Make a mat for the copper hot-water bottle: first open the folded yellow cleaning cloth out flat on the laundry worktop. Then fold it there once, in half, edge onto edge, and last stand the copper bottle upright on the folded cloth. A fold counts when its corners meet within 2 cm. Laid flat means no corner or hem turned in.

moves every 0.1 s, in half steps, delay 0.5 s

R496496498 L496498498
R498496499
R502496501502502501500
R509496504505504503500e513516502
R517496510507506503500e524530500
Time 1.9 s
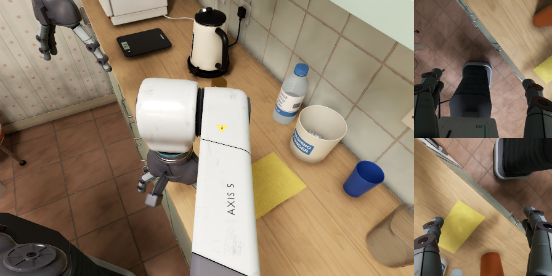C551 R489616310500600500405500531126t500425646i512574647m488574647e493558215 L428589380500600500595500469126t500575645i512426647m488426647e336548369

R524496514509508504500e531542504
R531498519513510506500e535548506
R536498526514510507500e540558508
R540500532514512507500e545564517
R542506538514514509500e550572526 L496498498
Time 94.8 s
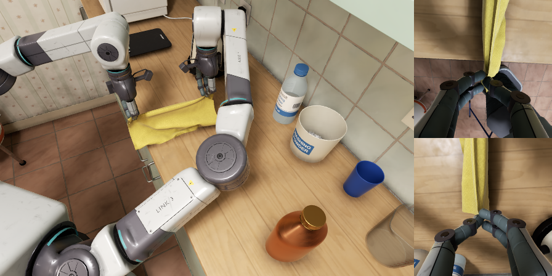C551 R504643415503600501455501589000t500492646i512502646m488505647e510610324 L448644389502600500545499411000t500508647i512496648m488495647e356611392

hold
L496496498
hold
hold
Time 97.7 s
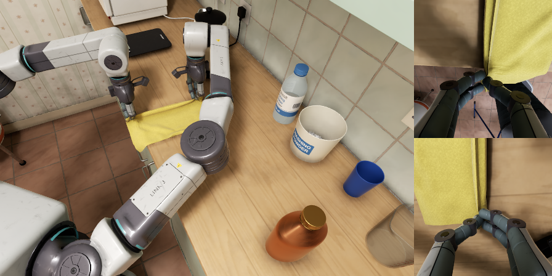C551 R495664433501600500455501589000t500492646i512502646m488505647e501619339 L439664407499600500545500411000t500508647i512496648m488495647e347621400

L498498499
hold
Rt500507496i500498498m500495497 Lt500491495i500506496m500505497
Rt500496499i500509500m500506499 L496498498t500502498i500495498m500495499
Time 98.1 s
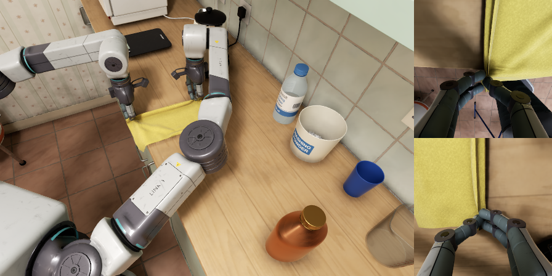C551 R495665433501600500455501589000t500492646i512502646m488505647e501619339 L439665407499600500545501411000t500508647i512496648m488495647e346621400

R496498498t500485500i500519501m500516500 Lt500514499i500483499m500484500
Rt500482501i500520501m500519500 L496500498t500518500i500481500m500482500
Ri500515501 L496498498i500484500m500485500
R499496497i500508500 L498496499i500492500m500493500
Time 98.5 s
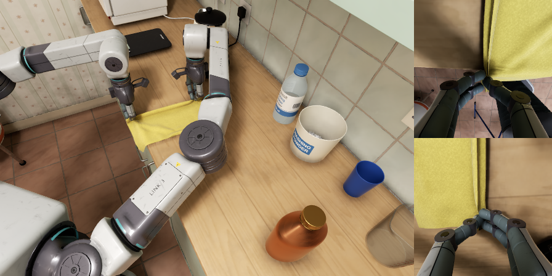C551 R495665433500600499455501589000t500493646i512502646m488505647e501619340 L439665408499600500545501411000t500508647i512496648m488494647e346621400

R499486497 L496486498501500498500m500497500
R498474495 L495474496502500496500
R501466485 L490460493503500493500
R508468470 L482452491505500489500
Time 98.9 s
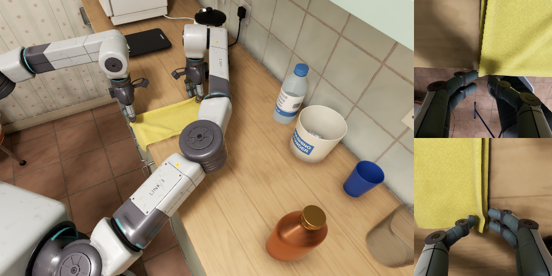C551 R494665433500600499455501589028t500477646i512521647m488522646e501619340 L439666407499600500545501411028t500523646i512479646m488478646e346622400

R519476456 L474450490508500484500
R523490442 L467452486509500482500
R522504444e536500457 L461456484510500478500
R516514457 L458462482513500473500
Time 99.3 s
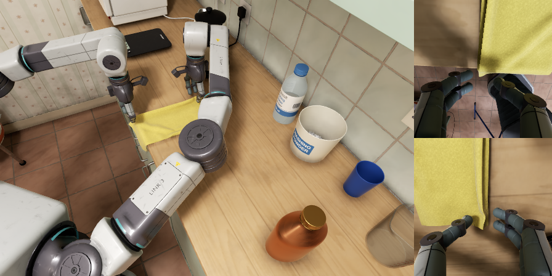C551 R495663433500600499455501589033t500475646i512524647m488524646e501619340 L439662407501600501545501411033t500526646i512476646m488476646e346621400

R509518471 L458468482513500473500
R501516483 L465478485510500478500
R500510491 L480486491506500487500
R499504497 L491494496
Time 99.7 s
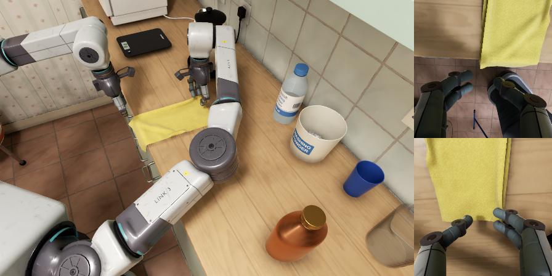C551 R500660422500600500455500589033t500474646i512524647m488525646e509617329 L433652405514599508545501411033t500526646i512476646m488476646e333617402

hold
L498498499
hold
R497500496
